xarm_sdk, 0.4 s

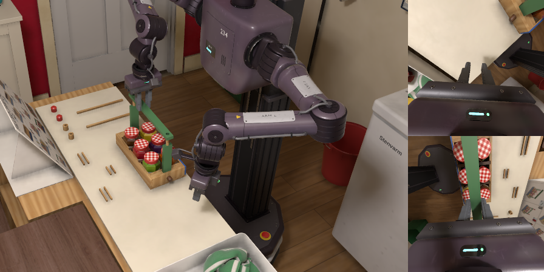R 392 -27 221, 0 0 -100, 100 0 0, 23. L 393 332 139, 1 -18 -98, -76 -64 11, 26. Base. Camera 1030 1237 1280, -44 -63 -64, -85 53 7
right.set_servo_cartesian([391.5, -27.1, 220.9, -180.0, 0.2, 90.1])
right.set_gripper_position(176)
left.set_servo_cartesian([392.9, 332.0, 138.9, 173.6, -8.0, -49.3])
left.set_gripper_position(197)
base.move(0.0, 0.0, 0.0)

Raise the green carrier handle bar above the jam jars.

right.set_servo_cartesian([389.8, -28.8, 216.4, -179.9, 0.8, 90.2])
right.set_gripper_position(4)
left.set_servo_cartesian([393.1, 331.9, 138.7, 173.6, -8.0, -49.3])
base.move(0.1, 0.0, 0.0)
